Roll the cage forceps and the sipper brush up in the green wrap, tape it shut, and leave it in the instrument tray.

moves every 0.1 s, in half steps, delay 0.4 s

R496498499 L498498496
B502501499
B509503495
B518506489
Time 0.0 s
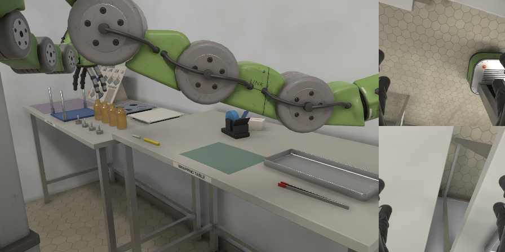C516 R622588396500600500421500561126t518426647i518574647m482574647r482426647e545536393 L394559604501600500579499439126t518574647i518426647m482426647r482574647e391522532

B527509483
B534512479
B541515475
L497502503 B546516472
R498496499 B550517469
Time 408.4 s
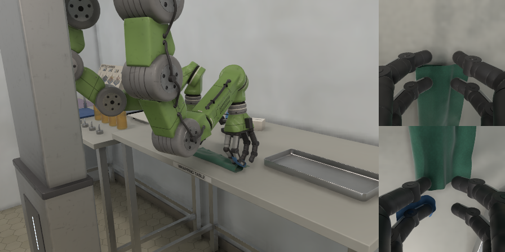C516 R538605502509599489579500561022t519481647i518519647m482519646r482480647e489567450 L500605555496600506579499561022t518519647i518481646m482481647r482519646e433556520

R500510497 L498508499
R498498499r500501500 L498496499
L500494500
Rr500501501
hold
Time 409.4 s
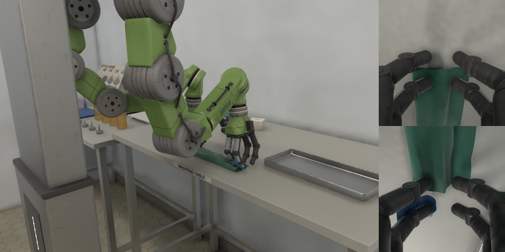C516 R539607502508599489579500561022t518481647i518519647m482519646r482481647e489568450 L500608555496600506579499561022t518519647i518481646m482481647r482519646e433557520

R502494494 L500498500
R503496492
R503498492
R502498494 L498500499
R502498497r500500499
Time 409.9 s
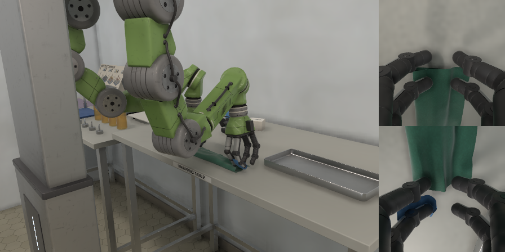C516 R539607502509599489579500561022t519481647i518519647m482519646r482481647e489568450 L500608555496600506579499561022t518519647i518481646m482481647r482519646e433557520

R501500498
R498502499 L498500499
R498504499 L500502497
R498504499 L500502497
R498504499 L500502500
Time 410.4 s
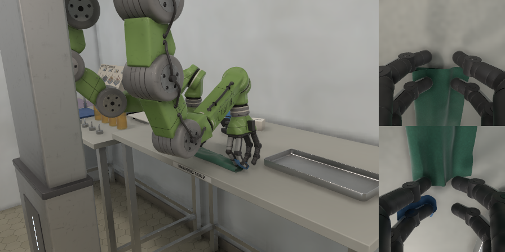C516 R540607500509599489579500561022t519481647i518519647m482519646r482481646e489568449 L500608555496600506579499561022t518519647i518481646m482481647r482519646e433557520

R498506499 L498504499
R498508499r500500501 L498504499
R497508498
Rr500500501 L498500499
hold
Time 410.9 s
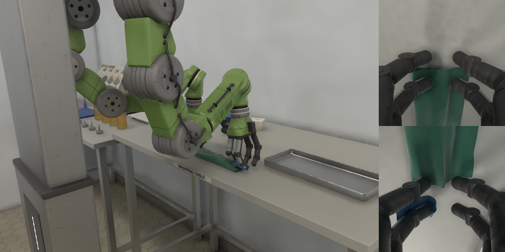C516 R540608500509599489579500561022t519481647i518519647m482519646r482481646e489568449 L500608555496600506579499561022t518519647i518481646m482481647r482519646e433557520

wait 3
Rr500500499 L498500499
R498500499
R498502499 L498502499
hold
L498502499
R498502499
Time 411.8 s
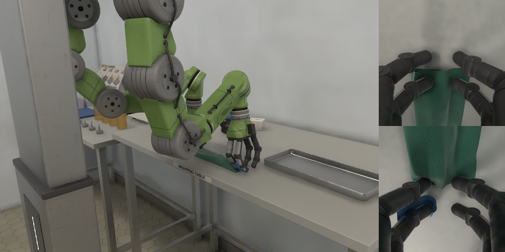C516 R540609500509599489579500561022t519481647i518519647m482519646r482481647e489568449 L500609555496600506579499561022t518519647i518481646m482481647r482519646e433558520

L499502502
hold
L498502499
hold
R498502499
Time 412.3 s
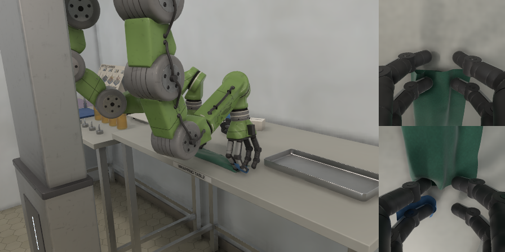C516 R540610500509599489579500561022t519481647i518519647m482519646r482481646e489568448 L500610555496600506579499561022t518519647i518481646m482481647r482519646e433558520

Rr500499501 Lm500499500
hold
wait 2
Rt500505500i500495500m500495500r500506499 Lt500495500i500504500m500503501r500495500
R497500500
Rt500505500i500495500r500506499 Lt500495500i500504500m500504500
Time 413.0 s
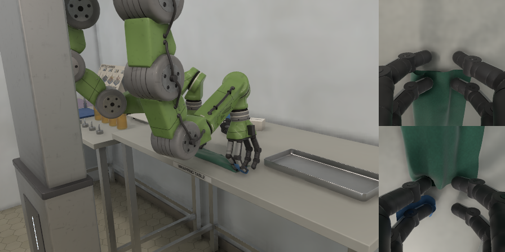C516 R540610500509599489579500561022t519481647i518519647m482519646r482480647e489568448 L500610555496600506579499561022t518519647i518481646m482481646r482519646e433558520

R498500503t500505500i500495500m500495500r500505500 Lt500495500i500504500m500505500r500495500
Rt500505500i500495500m500495500r500504500 Lt500495500i500504500m500505500r500495500
R496502502t500505500i500495500m500495500r500504500 Lt500495500i500504500m500504500r500495500
Rt500505500i500495500m500495500r500505500 Lt500495500i500505500m500504500r500495500
Rt500504500i500495500m500495500r500505500 Lt500495500i500505500m500505500r500495500
R498500499t500504500i500495500m500495500r500505500 Lt500495500i500505500r500495500
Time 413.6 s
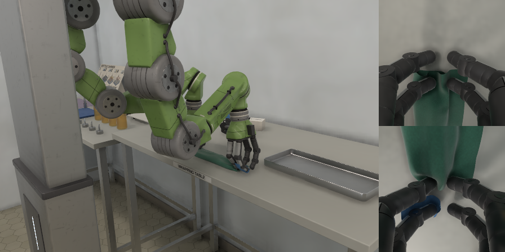C516 R540610501509599489579500561009t518488646i518513647m482513647r482487646e489568449 L500610555496600506579499561010t518512647i518486646m482486646r482513647e433558520

Rt500505500i500494500m500495500r500505500 Lt500495500i500505500m500505500r500494500
Rt500506500i500493500m500494500r500506500 Lt500494500i500505500m500505500r500494500
Rt500502499i500498499m500493499r500507499 Lt500495499i500506499r500493499
R498502499t500505498i500495498m500495498r500505498 Li500508499m500502499r500495499
Rt500511495i500486494m500487494r500513494 Lt500495498i500505498m500505498r500494498
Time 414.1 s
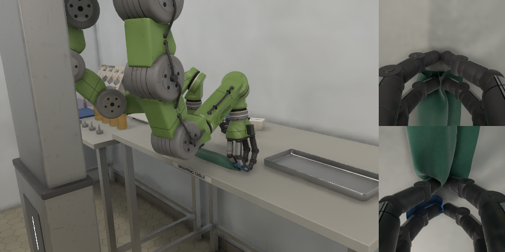C516 R539610501509599489579500561000t518493647i518509648m482507647r482492647e489568449 L500610555496600506579499561000t518505647i518491647m482491647r482508647e433558520

R498500499t500516493i500479490m500480489r500520489 L498502499t500491496i500511495m500511496r500489495
Rt500519491i500474487m500475487r500525487 L498500499t500487493i500517491m500518492r500482491
Lt500483491i500524487m500524488r500476487
Rm500476487 Lt500483491
hold
